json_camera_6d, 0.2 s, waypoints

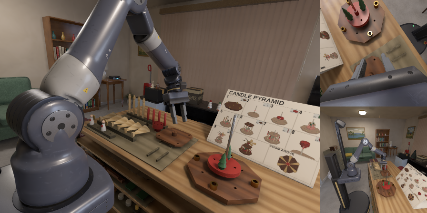R 85 58 695, 16 99 -3, -81 12 -58, 46. Base. Camera 1287, 7 -95 -30
{"arm": {"position": [0.085, 0.058, 0.695], "rotation": [0.566, -0.116, -0.817, -0.808, 0.119, -0.577], "gripper": 0.046}, "base": [0.000, 0.000, 0.000]}

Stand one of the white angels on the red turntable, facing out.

{"arm": {"position": [0.036, 0.052, 0.703], "rotation": [0.750, -0.175, -0.638, -0.608, 0.198, -0.769], "gripper": 0.046}, "base": [0.000, 0.000, 0.000]}
